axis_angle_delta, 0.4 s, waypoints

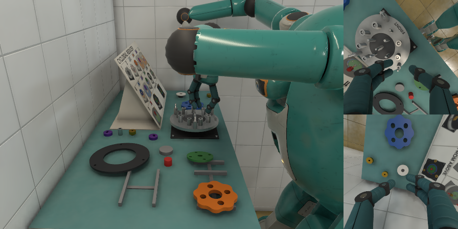R 447 -533 143, 0 -1 -100, 90 43 0, 22, tips 0 -20 145, 12 19 146, -12 19 146. L 342 -123 117, 6 -5 -100, -75 65 -8, 33, tips 0 26 146, 12 -24 147, -12 -24 147. Base. Camera 325 733 452, 13 -91 -39, -99 -14 0

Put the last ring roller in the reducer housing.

right position: 1.3 10.3 0.1; rotation: -0.63 -0.32 0.71 3.0; gripper: 2.3; thumb: 0.0 0.0 0.0; index: 0.0 0.0 0.0; middle: 0.0 0.0 0.0
left position: -1.3 10.3 -1.2; rotation: 0.00 0.08 1.00 25.4; gripper: 11.1; thumb: 0.0 4.0 0.0; index: 0.0 -4.1 -0.1; middle: 0.0 -4.1 -0.1
base: 0.0 0.0 0.0
